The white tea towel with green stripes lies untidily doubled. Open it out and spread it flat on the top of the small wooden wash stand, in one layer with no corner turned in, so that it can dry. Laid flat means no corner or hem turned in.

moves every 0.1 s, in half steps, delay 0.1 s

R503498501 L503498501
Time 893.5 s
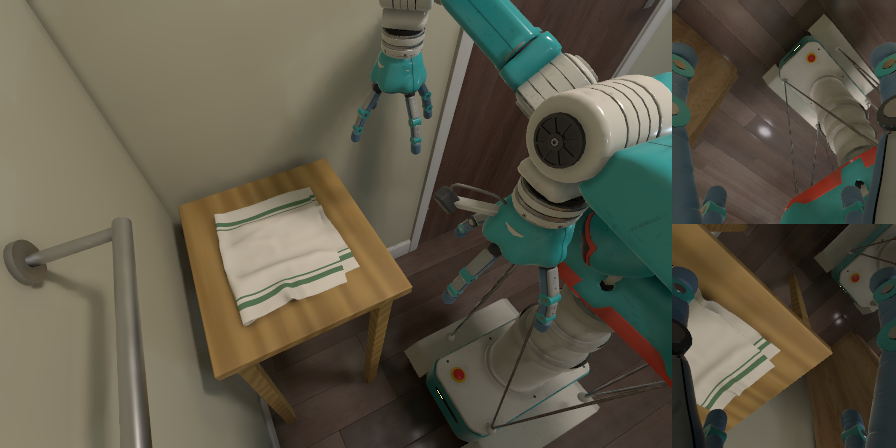C551 R523588374500600500541500409126t500427623i572500623m500572623r428500623e550549441 L548594302500600500458500591126t500573623i573500623m500427623r427500623e579551238

Li502500499r498500499
Li508500496r492500496
R500496500 Li514500492r486500492
L500496500i516500490r484500490
Li517500489r485500491
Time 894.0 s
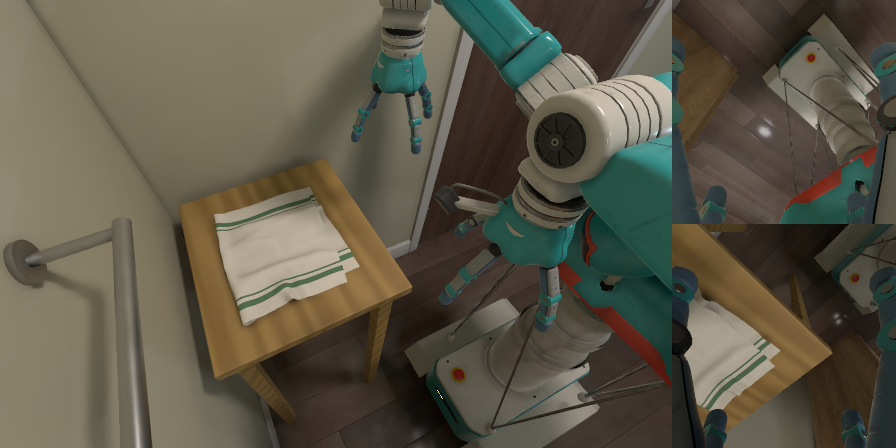C551 R523588374500600500541500409126t500427623i572500623m500572623r428500623e550549441 L548594302500600500458500591126t500573623i581500619m500427623r419500619e579551238

Lr488500492
Li508500494r492500494
hold
hold
Ri502500499r498500499 Lr498500498
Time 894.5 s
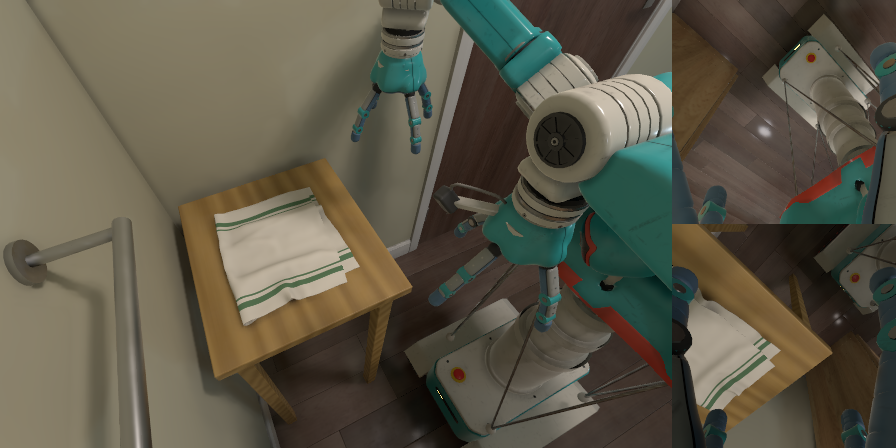C551 R523588374500600500541500409126t500427623i572500623m500572623r428500623e550549441 L548594302500600500458500591126t500573623i595500610m500427623r405500610e579551238

Ri509500496r491500496 Li502500498
Ri512500494r488500494
Ri520500488r480500488
hold
Ri513500490r487500490
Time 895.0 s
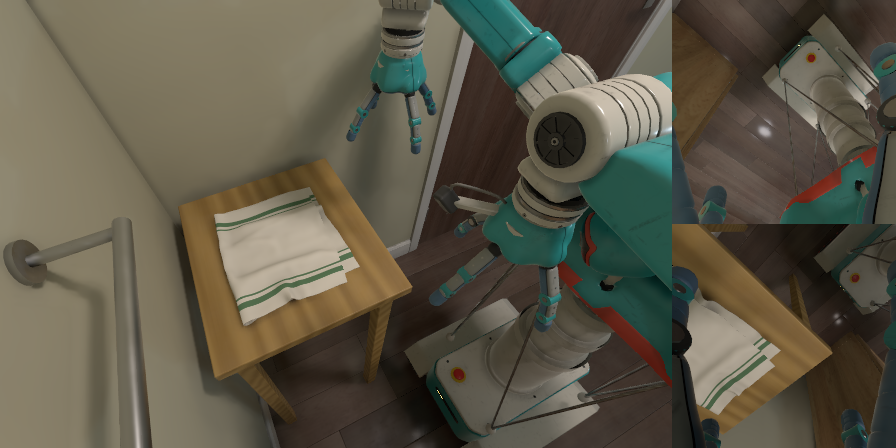C551 R523588374500600500541500409126t500427623i584500618m500572623r416500618e550549441 L548594302500600500458500591126t500573623i595500610m500427623r405500610e579551238

Ri506500495r494500495
hold
Rt500501500m500499500 Lt500499500i501500499m500501500r498500498
R494506496t500509500m500491500 L500502500503496501500t500491500m500509500
R480520489t500512500m500488500 L496506500503488503500t500488500m500512500
